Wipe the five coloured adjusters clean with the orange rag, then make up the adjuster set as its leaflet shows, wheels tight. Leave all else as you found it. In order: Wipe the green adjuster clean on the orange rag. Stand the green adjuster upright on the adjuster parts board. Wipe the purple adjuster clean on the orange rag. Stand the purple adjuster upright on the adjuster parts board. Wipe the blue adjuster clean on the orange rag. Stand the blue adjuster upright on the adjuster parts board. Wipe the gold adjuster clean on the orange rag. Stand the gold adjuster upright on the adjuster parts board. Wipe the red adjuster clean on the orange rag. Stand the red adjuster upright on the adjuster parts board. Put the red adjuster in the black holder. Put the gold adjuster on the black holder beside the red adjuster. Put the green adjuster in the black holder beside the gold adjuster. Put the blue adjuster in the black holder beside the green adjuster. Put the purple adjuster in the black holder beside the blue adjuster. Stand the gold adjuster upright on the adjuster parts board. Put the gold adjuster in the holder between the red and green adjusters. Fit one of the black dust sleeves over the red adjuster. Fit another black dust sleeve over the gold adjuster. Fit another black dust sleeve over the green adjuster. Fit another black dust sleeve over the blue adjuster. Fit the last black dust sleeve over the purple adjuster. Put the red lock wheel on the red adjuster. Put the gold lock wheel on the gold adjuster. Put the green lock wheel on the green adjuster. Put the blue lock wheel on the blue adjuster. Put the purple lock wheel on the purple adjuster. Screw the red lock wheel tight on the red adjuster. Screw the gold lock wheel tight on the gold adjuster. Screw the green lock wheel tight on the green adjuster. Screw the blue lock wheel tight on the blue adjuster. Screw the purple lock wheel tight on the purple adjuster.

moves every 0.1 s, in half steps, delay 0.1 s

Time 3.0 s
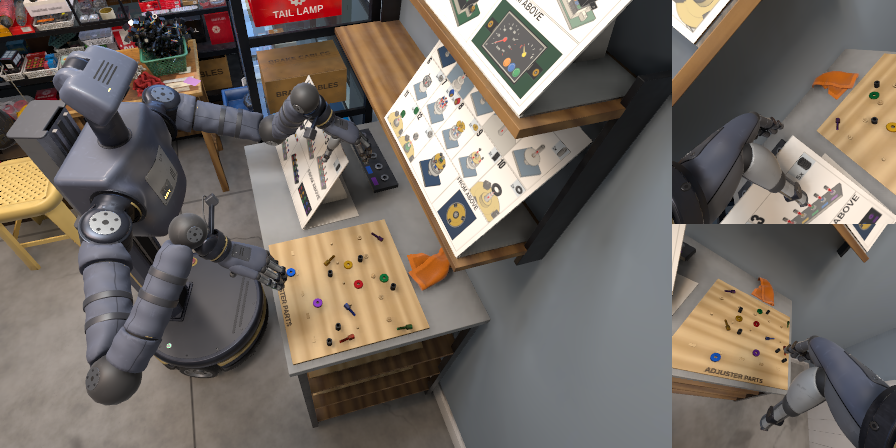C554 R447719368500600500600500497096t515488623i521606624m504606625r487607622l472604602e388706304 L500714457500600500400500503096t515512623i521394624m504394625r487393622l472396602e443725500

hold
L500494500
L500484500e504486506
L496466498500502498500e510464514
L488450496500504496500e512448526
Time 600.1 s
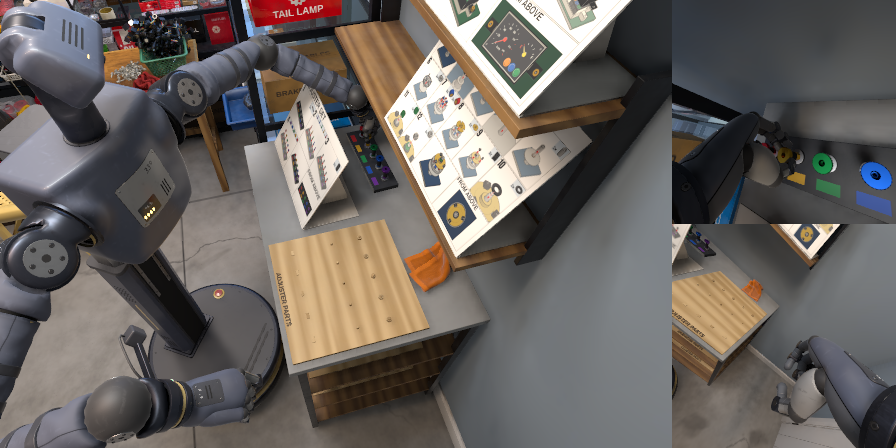C554 R451687290500600501592500539011t517528607i517566608m506543574r490540566l479539560e359666255 L521758529490599490430486430016t517468623i523439624m506435625r490460563l479461557e438666517

L501498498498574499500t499485495i499505498m500510496r500500497l501499498
L501498498499566497500t499488496i500504499m500508497r500500497l500500498
L500500500501562498500t498492498i500502500m500507498l500500498
L500500500500560500500t498493498i500501500m500506498r500499497l500500498
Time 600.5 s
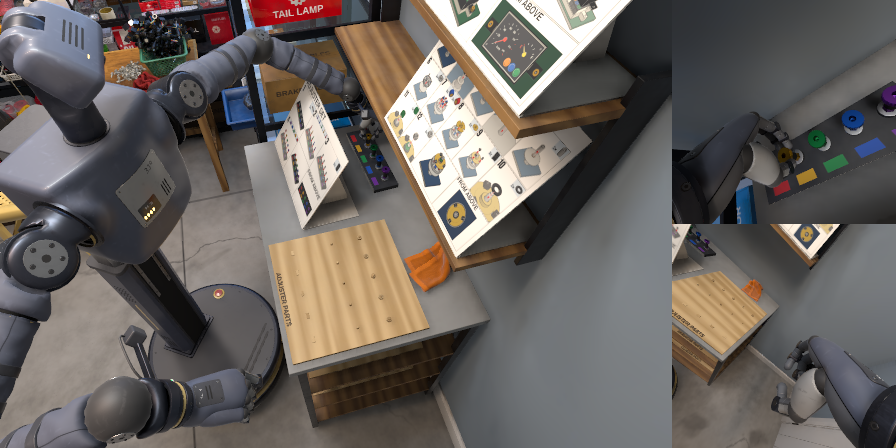C554 R451687290500600501592500539011t517528607i517566608m506543574r490540566l479539560e359666255 L521758529487599497404486475017t517468623i524439624m506434625r491460559l479460554e436665518

L501500498500562500500t498494499l500499498
L499500497500564500500t498495499i499500500m500505498
L499500497500568500500m500506498r499499499
L499500497500580500500l500499499
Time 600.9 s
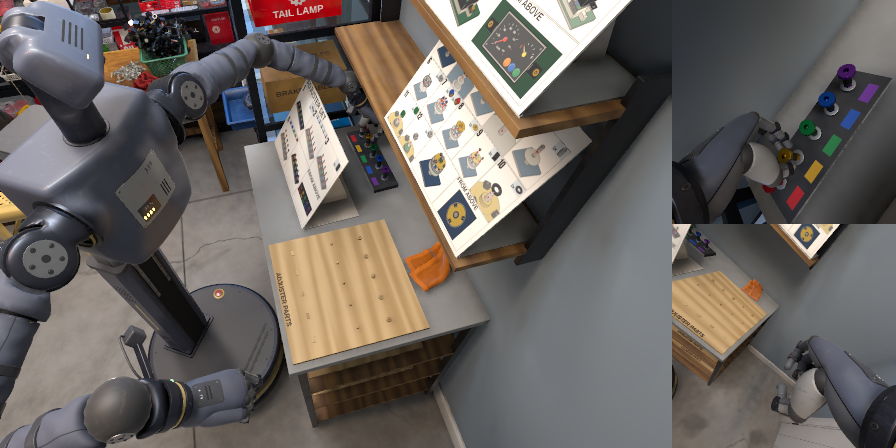C554 R451687290500600501592500538011t517528607i517566608m506543574r490540566l479539560e359666255 L521758529486599503403486519018t515470624i523438625m506434625r491459557l479459552e438670516

L499500497500590500500t499495499r499498499
L499500497500564500500m500505498
Lr500499500
Li500499500l500500501
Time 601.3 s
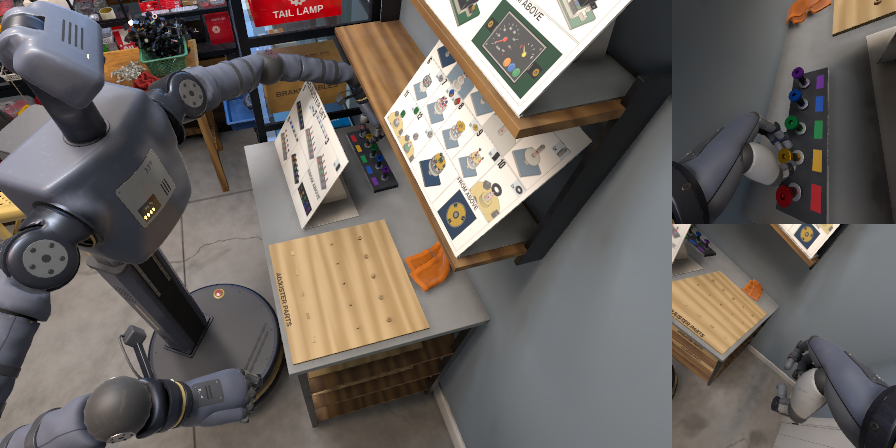C554 R451687290500600500592500538011t517528607i517566608m506543574r490540566l479539560e359666255 L521758529490599509424486563019t515471624i523438625m506435625r490457556l478458551e444677511

hold
Lt499495498r500500501
Li500501500
L500500500500498500500t500497499i500501500m500503499
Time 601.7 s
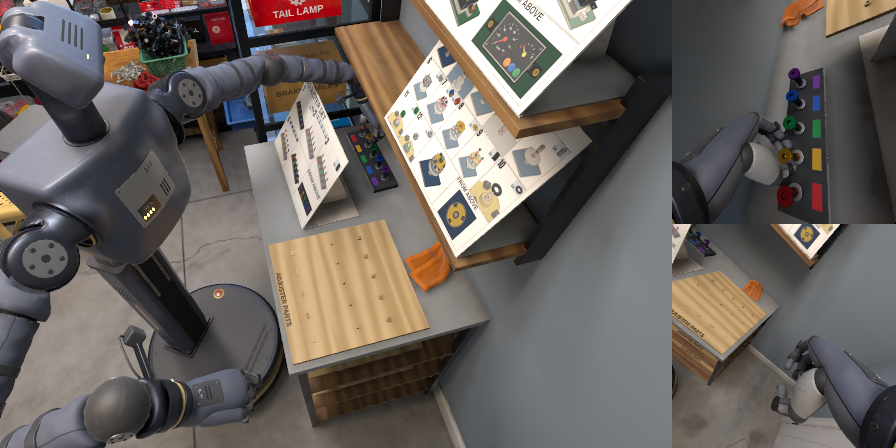C554 R451687290500600500592500539011t517528607i517566608m506543574r490540566l479539560e359666255 L521758529490599509424486563020t515471624i523437625m507435625r490457557l478458552e445677510

L500500500500492500500t500500501i500501500m500500501r500500499
L499496502500472500500t500501500i500498500m500498500
L501492503500442500500t500502500i500496500m500497500
L501490503500424500500t500503500i500496500m500497500
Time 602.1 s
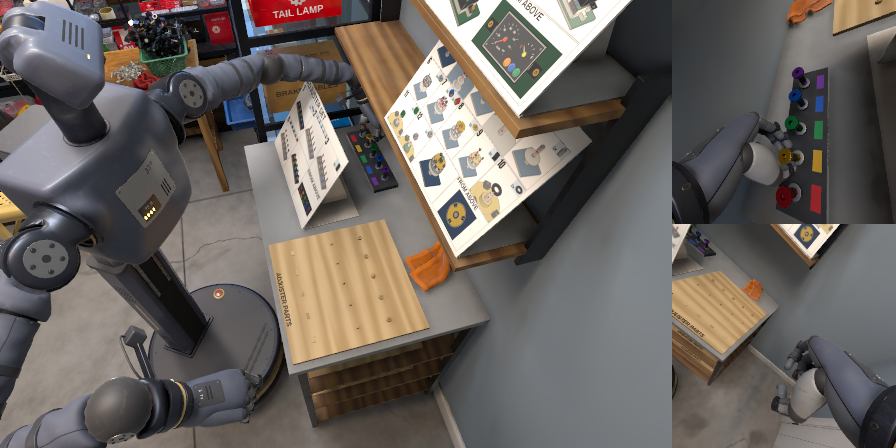C554 R451687290500600501592500539011t517528607i517566608m506543574r490540566l479539560e359666255 L521757529488599508415486551022t515472624i523437625m507433625r490457556l478458552e440674514

L500490500500424500500i500497500m500498500
L500490500498430499500t500502500i500498500r500502503l501502502
L502494501498436499500i500498500r500502506l500501503
L501498503500438500500t500501500r500502506l501502505
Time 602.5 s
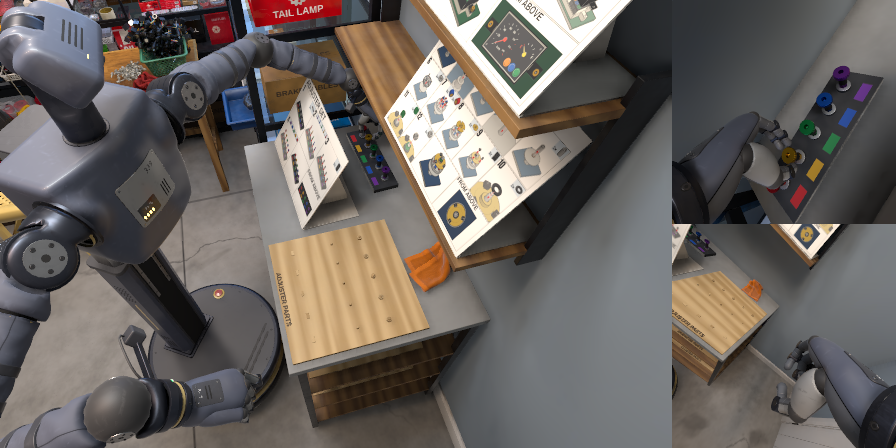C554 R451687290500600501592500539011t517528607i517566608m506543574r490540566l479539560e359666255 L521755529486599500401486501028t515475624i523433625m507431625r490459558l478459553e436665518

L499498502500436500500r500500503
L499498502500434500500i500499500r500500502l500500503
L499500502500428500500r500500502l500500502
L499500502500422500500
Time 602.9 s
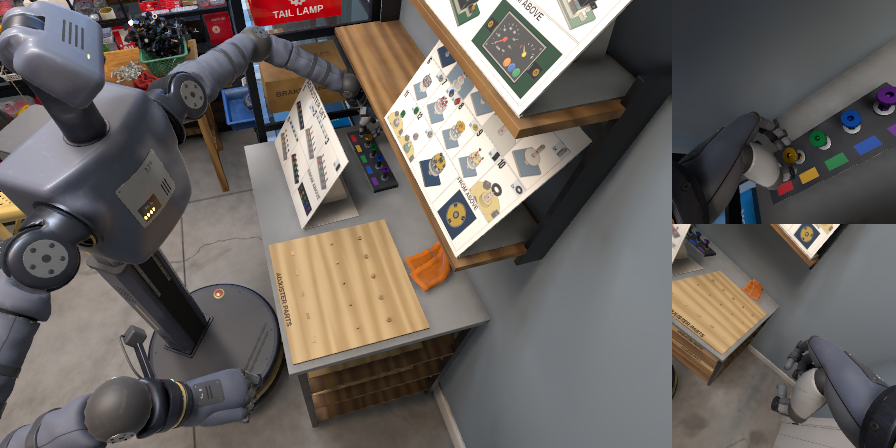C554 R451687290500600500592500539011t517528607i517566608m506543574r490540566l479539560e359666255 L521755529487599494411485456029t515475624i523431625m507431625r490460563l478460557e436664518

L501500503501414498500r500500502l501501502
L501500503500402500500r500500502e528526481
L497502501500394500500
L497504501502392501500
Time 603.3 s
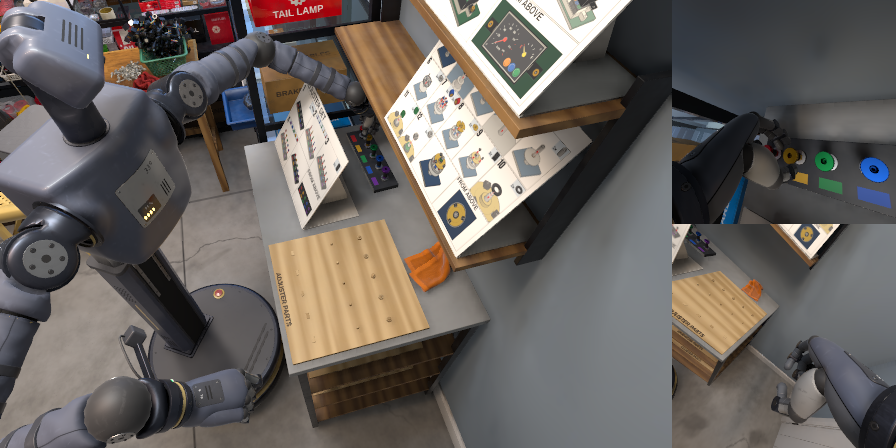C554 R451687290500600500592500538011t517528607i517566608m506543574r490540566l479539560e359666255 L521755530494599487457486411030t515476624i523431625m507431625r490460566l479461559e441669515

L496510500501392503500
L496514499499390502500
L497512497500410500500
L498508495499452502500
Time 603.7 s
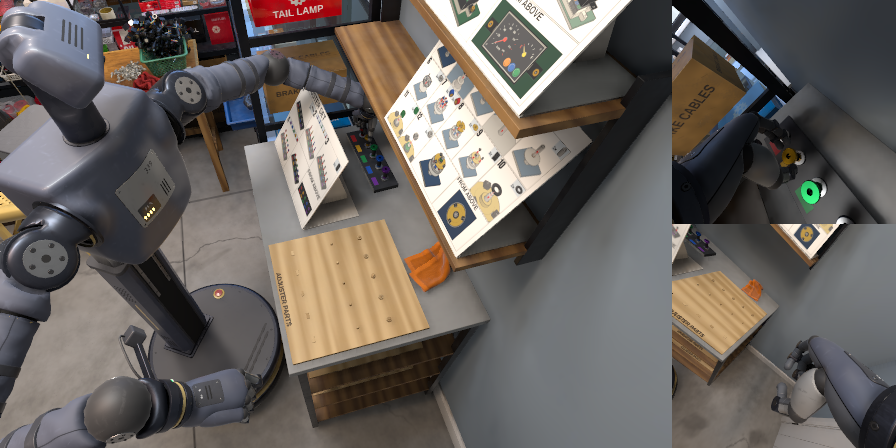C554 R451687290500600500592500538011t517528607i517566608m506543574r490540566l479539560e359666255 L521757530505599487533486406030t515476624i523431625m507431625r490460566l479461560e452679505

hold
hold
L497500501
hold
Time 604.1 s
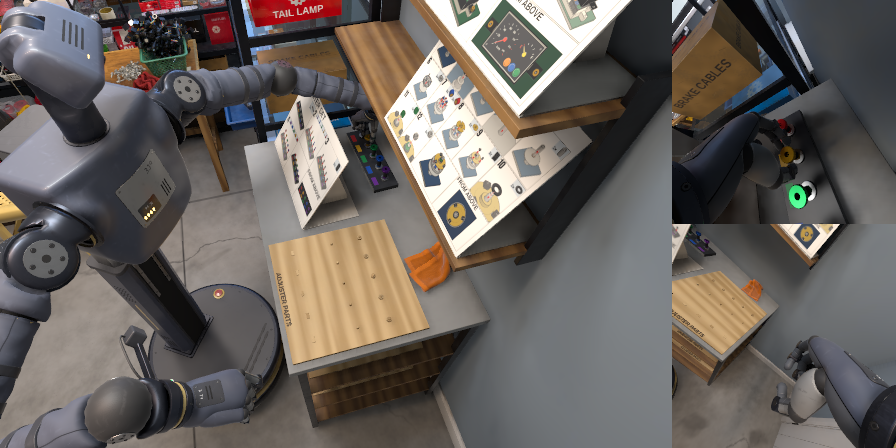C554 R451687290500600500592500538011t517528607i517566608m506543574r490540566l479539560e359666255 L521757530506599487544486411030t515476624i523431625m507431625r490460566l479461560e453680503

Lt500497500i500502500m500503500
L500500500500504500500t500495500i500503500m500505500
L500500500501512498500i500503500m500505500
L502500501501546498500i500503500
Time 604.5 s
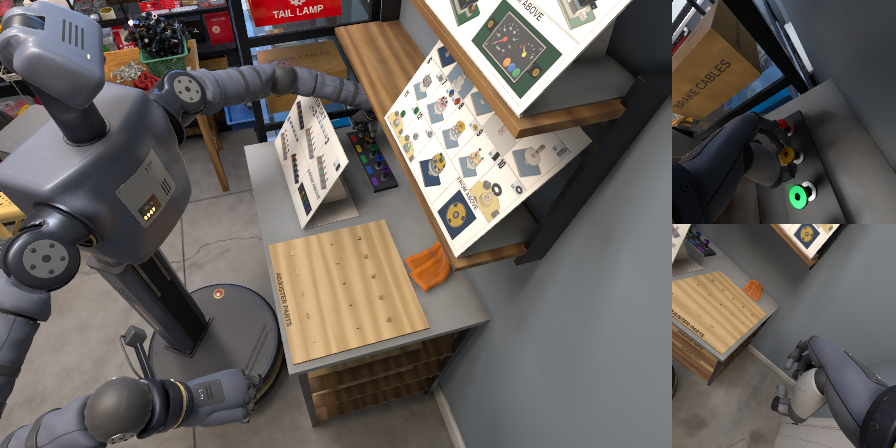C554 R451687290500600501592500538011t517528607i517566608m506543574r490540566l479539560e359666255 L521758530506599487542486410024t515473624i523433625m507434625r490460566l479461560e452679504

L502498501500586500500t500496499i500501500m500502499
L502500501500608500500t501485496i500505499m499506497r500500498l500500498e449452552
L502500501500612500500t502477492i499509497m499511495r500500497
L503498499498614499500t501480493i499508497m499510496l501500497
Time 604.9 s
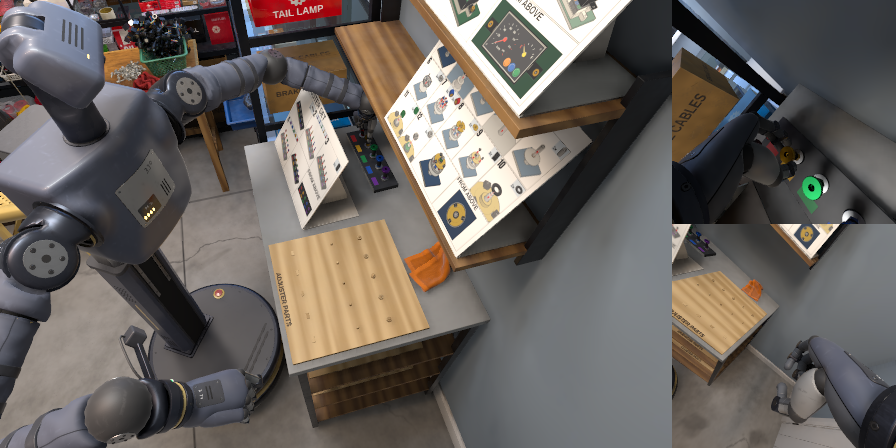C554 R451687290500600501592500539011t517528607i517566608m506543574r490540566l479539560e359665255 L521758530497599487481486403020t516470624i524435625m506435625r490460565l479461559e443671513

L501498496498612499500t501482494i499508498m500511496r500500497
L503498497500598500500t500484495r500500497l501499497
L501498496500584500500m500510496
L501498498498574499500t500485495i499507498r500500497l500500498
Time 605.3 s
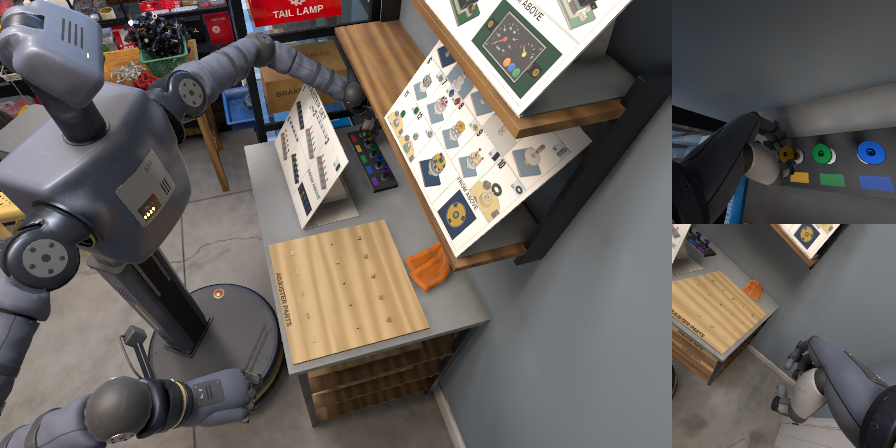C554 R451687290500600501592500539011t517528607i517566608m506543574r490540566l479539560e359665255 L521758529488599492420486442019t516469624i524435625m506435625r490460561l479460555e437665518

L500498500499568497500t500487496i499506498m500509497l500500498
L500498500501564498500t499488497i499505499m500508498r500499497l500500498
L501498498500562500500t499488497l500499498
L501500498500562500500t499490497i499504499m500507498
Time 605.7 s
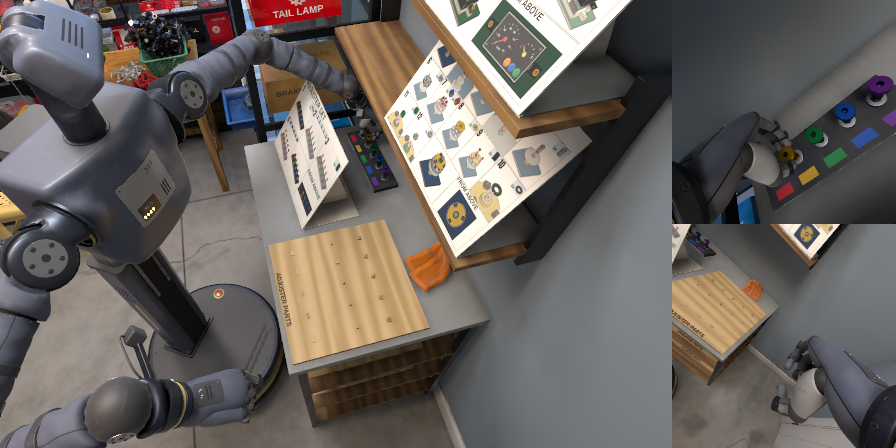C554 R451687290500600501592500538011t517528607i517566608m506543574r490540566l479539560e359665255 L521758529486599499402486487020t516470624i524435625m506435625r490460558l479460553e437666518

L501500498500566500500r499499499l500499499
L499500497500572500500t500492498i500503499m500505498l500499499
L499500497500580500500t500493498i500502499r500499499e525556473
L498500499500584500500t500492498m500506498r500499499l500499499
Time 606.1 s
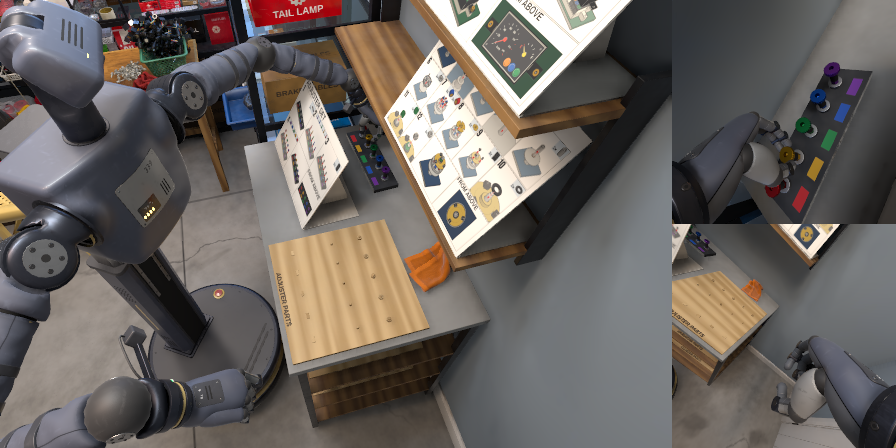C554 R451687290500600500592500538011t517528607i517566608m506543574r490540566l479539560e359665255 L521758529487599505408486536020t515470624i523435625m506435626r490459557l478459552e440674514

L498500499500576500500
L500500496500546500500t500490497i499503499r500499499
Lt500488497i499504499m499507497
Lt499491498i500503500m499506498
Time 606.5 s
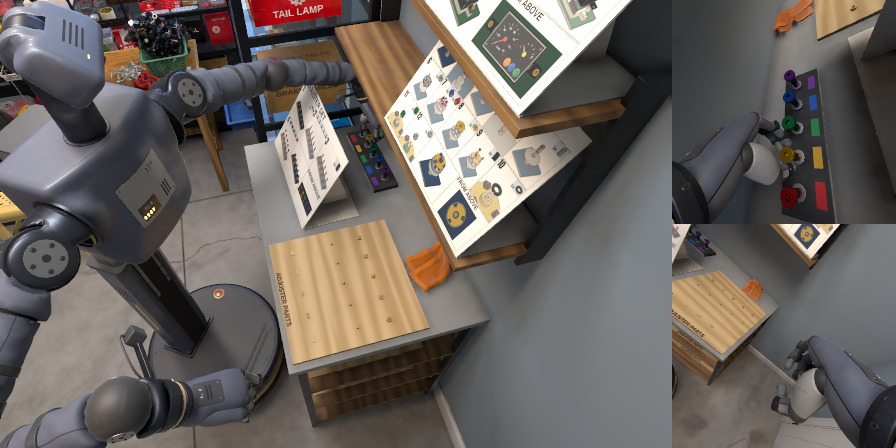C554 R451687290500600500592500538011t517528607i517566608m506543574r490540566l479539560e359666255 L521758529491599510431487571020t515470624i523435624m507435626r490458556l478458551e448680507

hold
Lm500506498
Lt500492498i499502499
L500500500500498500500t500496499i500501500m500503499
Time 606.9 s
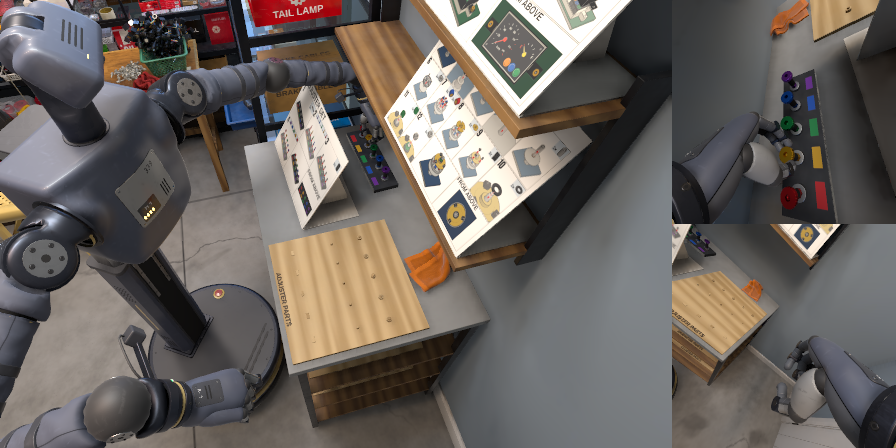C554 R451687290500600500592500539011t517528607i517566608m506543574r490540566l479539560e359666255 L521758529491599510431486571020t515470624i524436625m506435626r490457556l478458551e448680507

L499500502500492500500t500499500i500499500m499500500
L499498504500470500500t500501500i500498500m500498500
L500492504500438500500t500503500i500497500m500497500
L501488503500420500500t500503500i500497500m500497500
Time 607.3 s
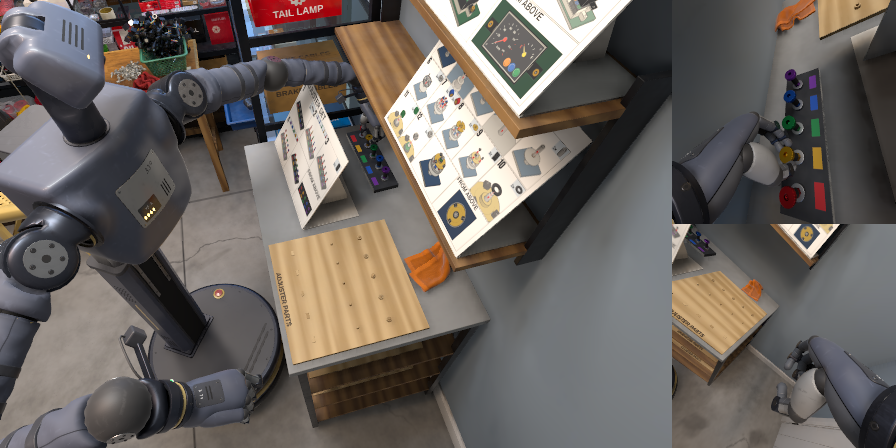C554 R451687290500600501592500539011t517528607i517566608m506543574r490540566l479539560e359666255 L521757529489599509421486560023t515472624i524434625m506433626r490457556l478458551e441677512

L501488498500420500500t500503500
L501492498498426499500t500502500m500499500r500500503l500502504
L500494500499432497500r500501503l500501503
L502498501501434498500t500501500r500502507l501502506
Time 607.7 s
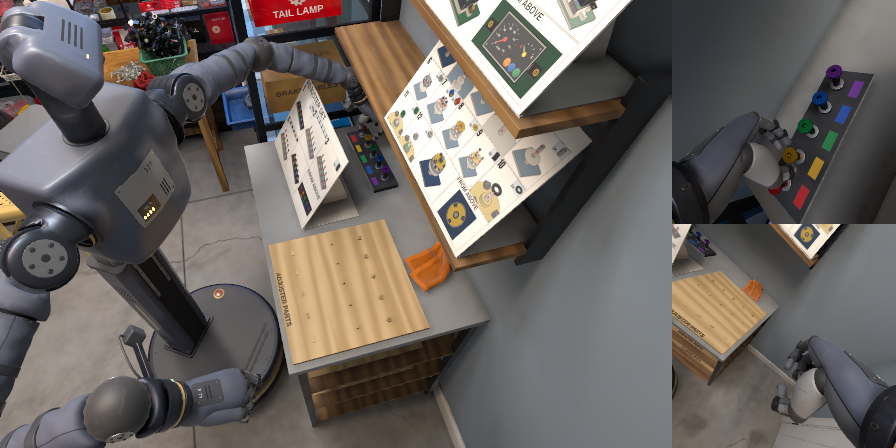C554 R451687290500600501592500538011t517528607i517566608m506543574r490540566l479539560e359666255 L521755529486599501401486508029t515475624i524431625m506431626r490458557l478459553e435667518

L500500500500436500500r500501503l501500503
L499500502497436501500l500500503
L499498504500432500500r500500502l500500502
L501500503500426500500i500499500r500500503
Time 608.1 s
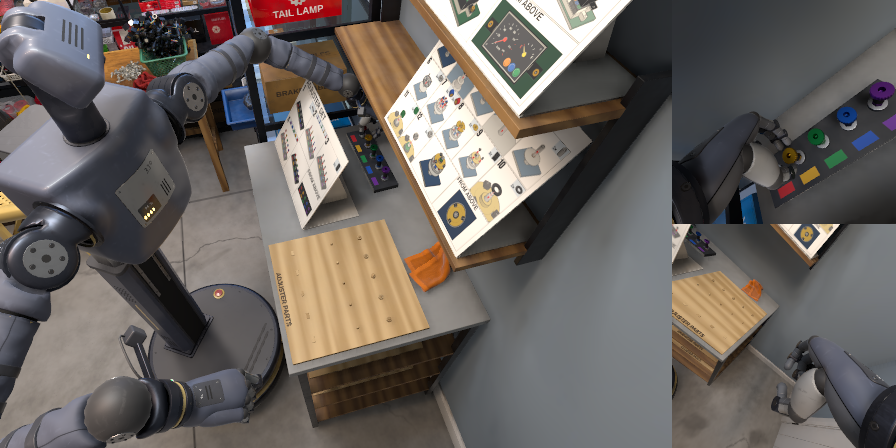C554 R451687290500600500592500538011t517528607i517566608m506543574r490540566l479539560e359666255 L521755529487599494408485463029t515475624i524431625m506431626r490459561l478460557e435665519

L501500503500422500500r500500502
L499500502500408500500r500500502l500500501
L497500501500394500500
L497504501502388501500e543548465
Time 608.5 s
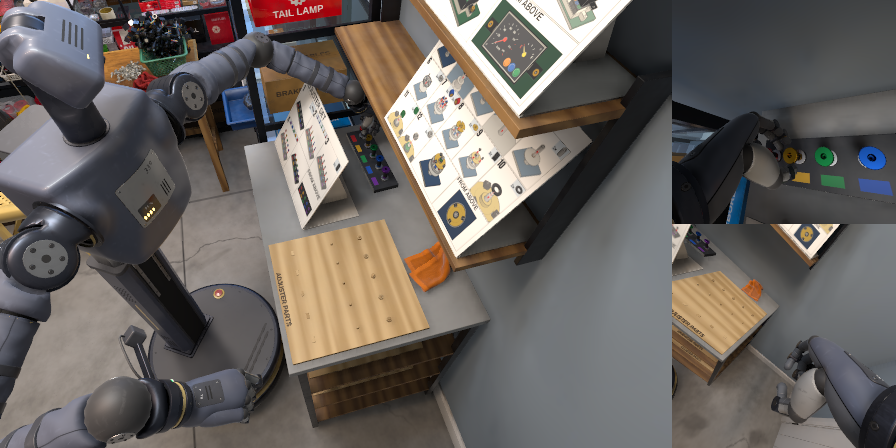C554 R451687290500600500592500539011t517528607i517566608m506543574r490540566l479539560e359666255 L521755529493599488448486416030t515475624i524430625m506431626r490459564l478460559e439670516

L497508501502388501500r500501501l501501501
L498512499500388500500
L496514499499396502500
L497510497499434502500
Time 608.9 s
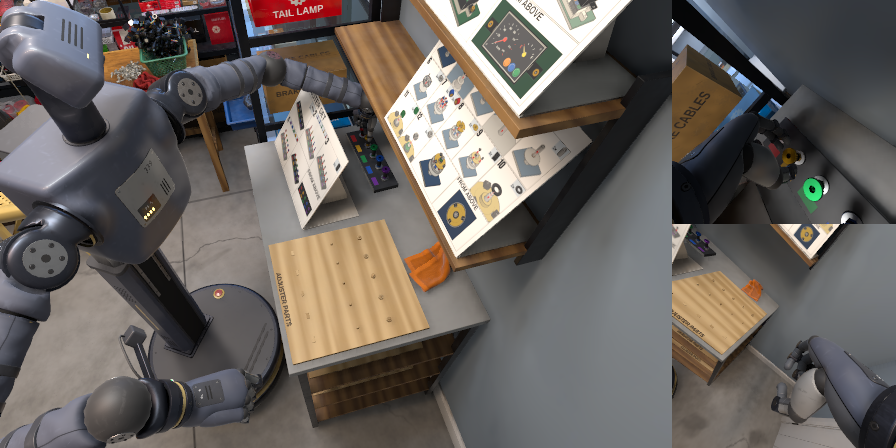C554 R451687290500600500592500538011t517528607i517566608m506543574r490540566l479539560e359665255 L521757530504599487525486404030t515475624i524430625m506431626r490460566l479461560e450681505

L498504495499474502500
hold
hold
L499502502500504500500t500496500i500503500m501505499
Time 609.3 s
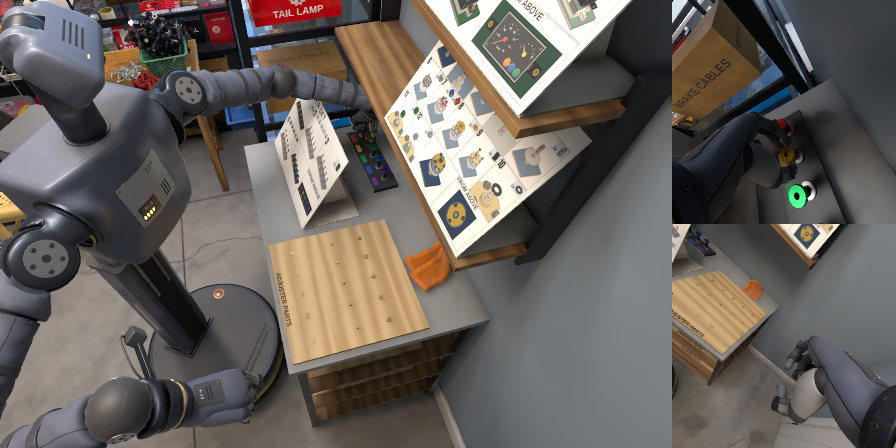C554 R451687290500600500592500538011t517528607i517566608m506543574r490540566l479539560e359665255 L521758530506599487544486411030t515475624i524430625m506431626r490460566l479461560e452682502

L501502503500516500500t500495500i500504500
L501500503500552500500i500504500
L502498501500588500500t500496499i500501500
L500498500500608500500t501485496i499505499m499507498r500499498l500500498e445450556
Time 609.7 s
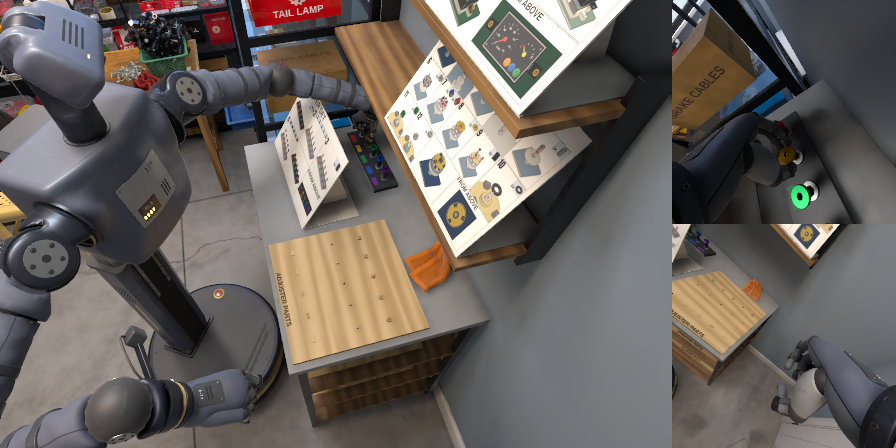C554 R451687290500600501592500538011t517528607i517566608m506543574r490540566l479539560e359665255 L521758530502599487520486403023t515472625i524434625m507434625r490460566l479461560e446679508

L501498498498612499500t502476492i499510497m499511496r500500497
L503500497498612499500t502479492m499511495l501500497
L503500497498610499500t501481493i499510497m500513495r500500497
L501498496498598499500t500484495i498509498m500512496r500500497l501499497
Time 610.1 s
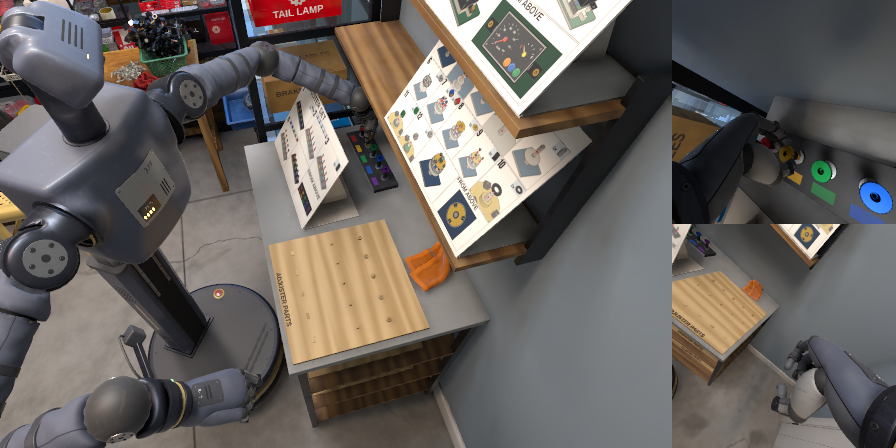C554 R451687290500600501592500539011t517528607i517566608m506543574r490540566l479539560e359666255 L521758530491599489443486419018t516468624i524435625m506435625r490460563l479461557e438669517

L501498496499586497500t500485496i498508498m500511497
L501498498501576498500t500486496i499507498m500509497r500500497l500500498
L501498498500568500500t500487496i500505498m500508497l500500498
L501500498498564499500t499491497i500503499m500506498r499499497l500500498
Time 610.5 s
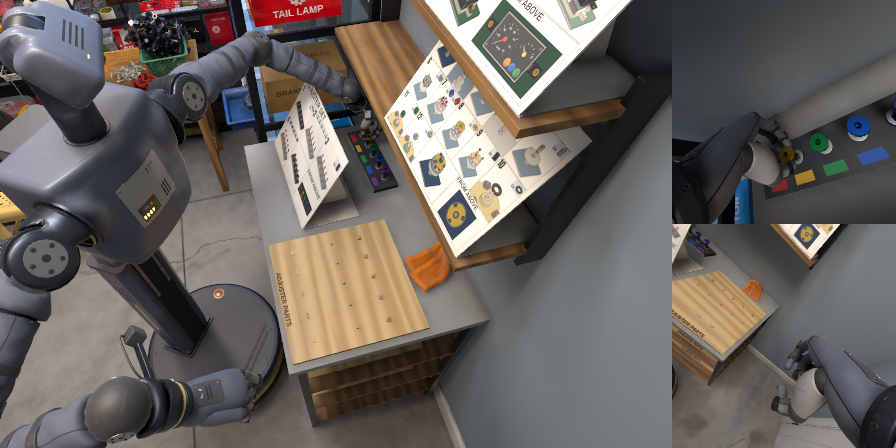C554 R451687290500600501592500538011t517528607i517566608m506543574r490540566l479539560e359666255 L521758529487599496407486467019t516470624i524436625m506435625r491460560l479461554e436666518

L501500498498562499500t499492498i499502500m500505498l500499498
L501500498500564500500t499492498
L499498497500570500500r500499499l500499499
L499500497500576500500l500499499
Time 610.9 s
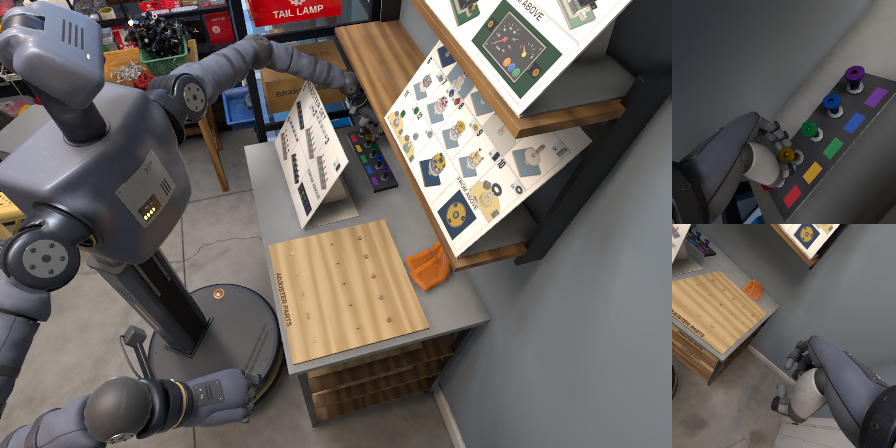C554 R451687290500600501592500538011t517528607i517566608m506543574r490540566l479539560e359666255 L521758529486599502402486512020t515471624i523435625m507435625r490459557l479460552e437671517

L500500500500582500500e529560462
L498500499500586500500t499493498i500502499r500499499l500499499
L497502497500570500500
L500500496500538500500
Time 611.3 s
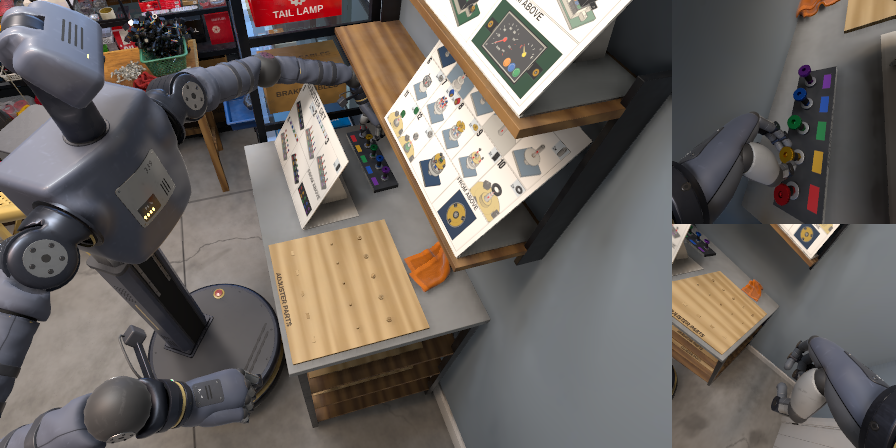C554 R451687290500600500592500538011t517528607i517566608m506543574r490540566l479539560e359665255 L521758529490599509425487564020t515471624i523436625m507435625r490458556l478458551e446681508

Lt500491498m499506498r500499500
Lt500488497i500503499m499507497
Li500504499
Lt500488497m500508497
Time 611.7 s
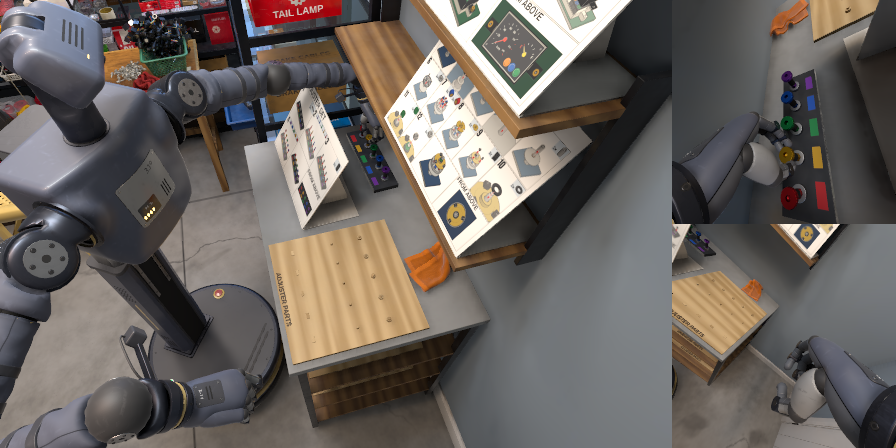C554 R451687290500600500592500539011t517528607i517566608m506543574r490540566l479539560e359665255 L521758529491599510432486572020t515470624i524436625m506435625r490457556l478458551e448682506

Lt500490497m500507498
L500500500500496500500t500495499i500501500m500503499
L500500500500490500500t500501500i500499500m500499500
L499496504502464501500t500502500i500498500m500498500
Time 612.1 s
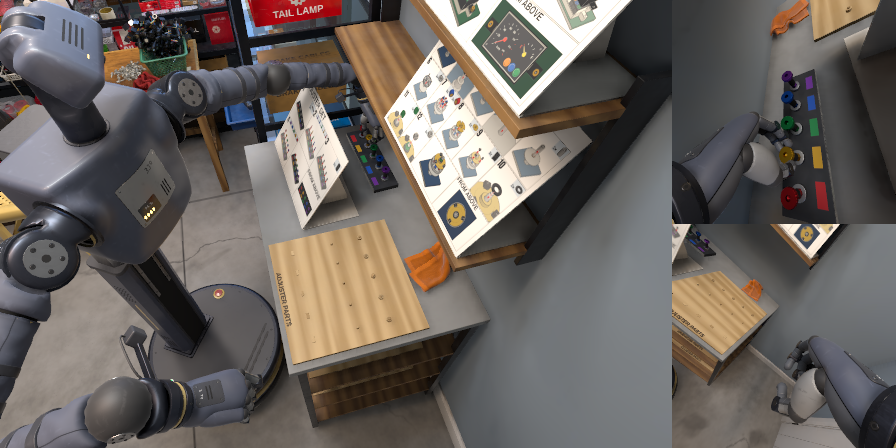C554 R451687290500600501592500538011t517528607i517566608m506543574r490540566l479539560e359665255 L521758529490599510430486570020t515471624i524436625m506435625r490457556l478458551e447682507

L500490504502434501500t500503500i500497500m500497500
L499488502500418500500i500497500e440442552
L501488498499420497500t500502500i500499500r500501501l500500501
L500492500499426497500t500502500i500499500m500499500r500501502l500502504
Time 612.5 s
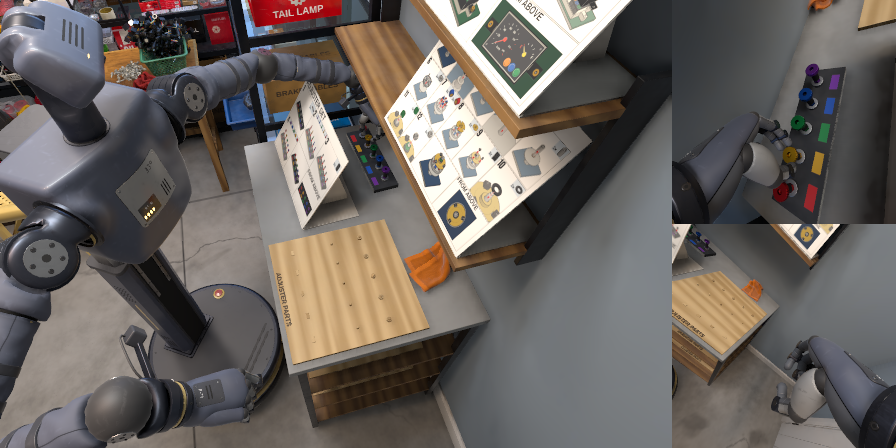C554 R451687290500600500592500539011t517528607i517566608m506543574r490540566l479539560e359666255 L521756529486599505406485531026t515474624i524432625m506432625r490457556l478458551e436672517

L500496500498430499500i500499500r500502506l500501503
L500500500498434499500r500501504l501502505
L501500503500434500500l500500503
L499500502500434500500r500500502l500500503
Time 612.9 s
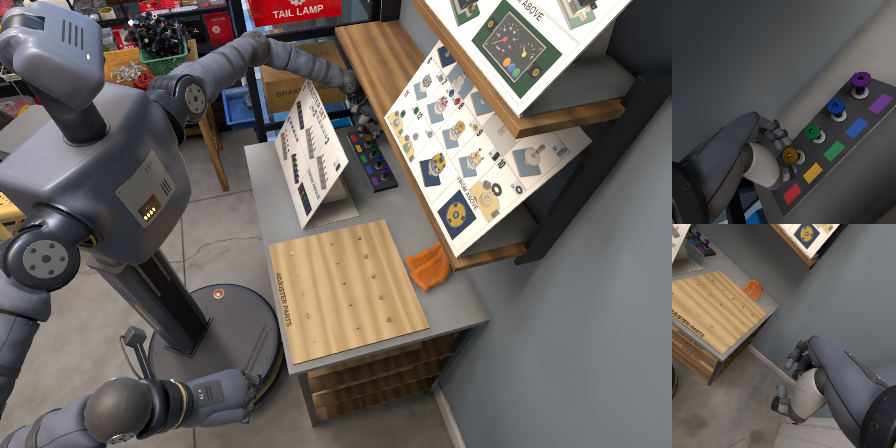C554 R451687290500600501592500538011t517528607i517566608m506543574r490540566l479539560e359666255 L521756529486599497403486482029t515475624i524432625m506431625r490459561l478460556e435666519

L501498503500430500500l500500502
L499498502500424500500r500500502
L499498502500416500500r500500502
L499500502500404500500l501500501
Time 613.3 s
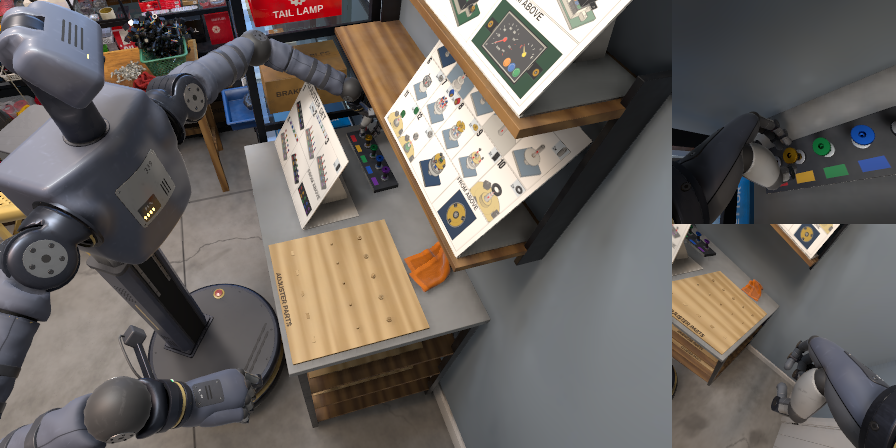C554 R451687290500600500592500538011t517528607i517566608m506543574r490540566l479539560e359666255 L521755529489599491425486435029t515475624i524431625m506431625r490459563l478460558e436668518

L499502502500392500500r500500502
L497506501500388500500i500499500
L497510501500388500500r500501501l500501501
L496514499499388502500e563550438
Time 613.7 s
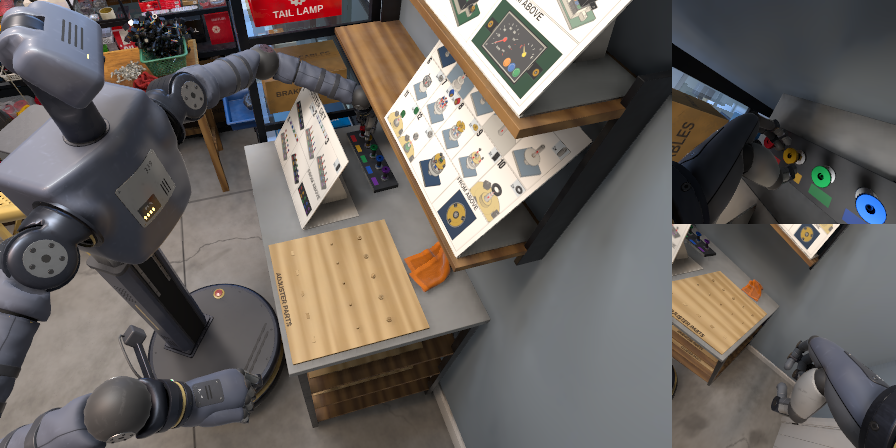C554 R451687290500600500592500538011t517528607i517566608m506543574r490540566l479539560e359666255 L521756530500599486492486401029t515475624i524431625m506431625r490459565l479460559e444679510

L495514496499406502500
L498508495501448503500
hold
L498498499500498500500
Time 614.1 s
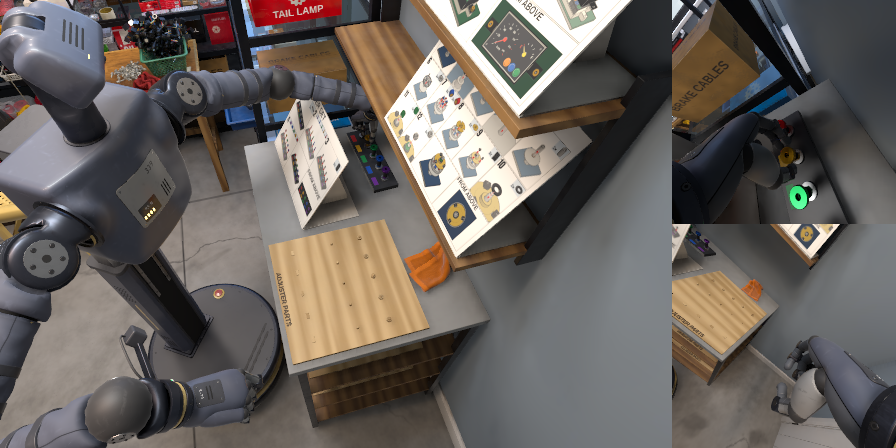C554 R451687290500600500592500538011t517528607i517566608m506543574r490540566l479539560e359666255 L521758530506599488544486411029t515475624i524430625m506431625r490460566l479461560e452684502

hold
hold
L500502500500504500500t500495500i500504500m500505500
L502502501500514500500
